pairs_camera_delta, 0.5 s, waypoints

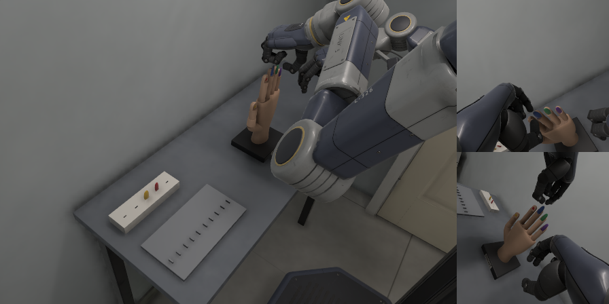R 220 -164 890, -36 65 67, -93 -27 -24, 30, tips 15 24 124, 24 69 125, 6 69 125, -10 40 66, -21 39 59. L 114 -194 782, -15 58 80, 81 54 -24, 6, tips 18 -32 106, 18 -63 108, 6 -43 73, -10 -40 65, -22 -40 58. Base. Camera 650, 9 -71 -69

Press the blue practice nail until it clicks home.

R: position x=+0 y=+0 z=+0 grip=+1 thumb thumb_x=+0 thumb_y=+0 thumb_z=+0 index index_x=+0 index_y=+0 index_z=+0 middle middle_x=+0 middle_y=+0 middle_z=+0 ring ring_x=+0 ring_y=+0 ring_z=+0 little little_x=+0 little_y=+0 little_z=+0 | L: position x=+2 y=+4 z=+4 rotation rx=+0.2 ry=+0.3 rz=-0.3 thumb thumb_x=+0 thumb_y=+0 thumb_z=+0 index index_x=+0 index_y=+0 index_z=+0 middle middle_x=+0 middle_y=-1 middle_z=+1 ring ring_x=+0 ring_y=+0 ring_z=+1 little little_x=+0 little_y=+1 little_z=+1 | base forward=+0 left=+0 turn_left=+0.0
